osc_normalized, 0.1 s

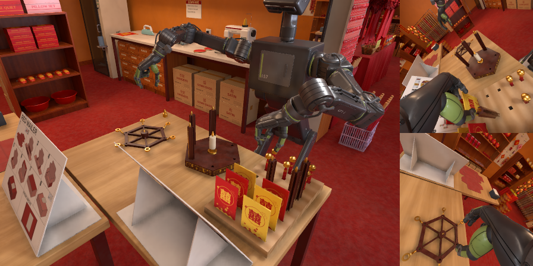R 523 -399 244, 1 1 -100, 86 -51 0, 52, tips 15 13 124, 24 81 126, 6 80 125, -10 40 66, -21 39 59. L 546 235 203, 1 0 -100, -6 100 0, 24, tips 15 -19 124, 15 -74 125, 7 -44 74, -10 -40 66, -21 -39 59. Base. Camera 1169 531 626, -63 -59 -50, -68 73 0

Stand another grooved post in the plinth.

[0.000, 0.000, 0.000, 0.000, 0.000, 0.000, -0.09, 0.000, 0.000, 0.000, 0.000, 0.000, 0.000, 0.000, 0.000, 0.000, 0.000, 0.000, 0.000, 0.000, 0.000, 0.000, -0.002, 0.024, -0.085, -0.004, 0.001, -0.027, 0.48, 0.000, 0.000, 0.000, 0.000, 0.000, 0.000, 0.000, 0.000, 0.000, 0.000, 0.000, 0.000, 0.000, 0.000, 0.000, 0.000, 0.000, 0.000]
